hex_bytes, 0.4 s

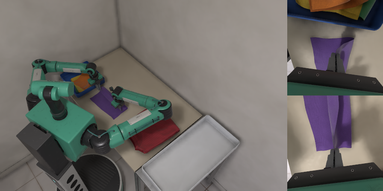R -186 1459 1029, -6 99 15, 67 -7 74, 2. L -360 1460 1211, 14 99 -8, 78 -6 63, 2. Base. Camera 1543, 0 79 61, 100 0 0

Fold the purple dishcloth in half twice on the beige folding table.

80A7508907B17C77AFFE481274E8907B5824849F35800800800
